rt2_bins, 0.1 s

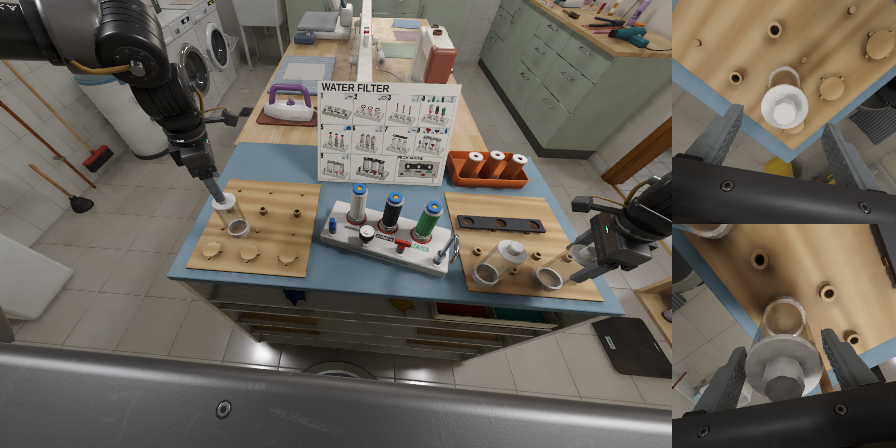R 418 -501 990, -1 0 -100, 94 -35 -1, 71. L 507 319 1071, 0 0 -100, -87 -50 0, 77. Camera 124 6 1467, 59 5 -80, 9 -100 0

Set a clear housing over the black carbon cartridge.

0 128 128 126 128 128 128 86 128 128 128 128 128 128 77
